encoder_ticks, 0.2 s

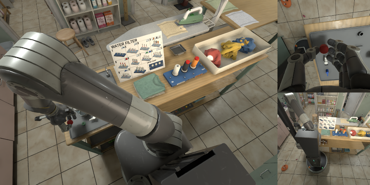R joints -53 39 -5 107 -5 39 46, 404 402 121, 0 0 -100, 98 -19 0, 27, tips 0 -25 176, 30 20 177, 0 25 179, -30 21 177. Torso joints 902. Base. Head -26 60. Camera 0 128 894, 45 -22 -87, -44 -90 0
1444,2496,1996,3265,1994,2490,2571,27,0,-25,176,30,20,177,0,25,179,-30,21,177,902,0,0,2048,1752,2730

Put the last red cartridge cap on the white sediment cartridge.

1485,2432,1994,3331,1988,2491,2530,12,0,-21,175,30,20,177,0,19,177,-30,21,178,902,0,0,2048,1752,2730
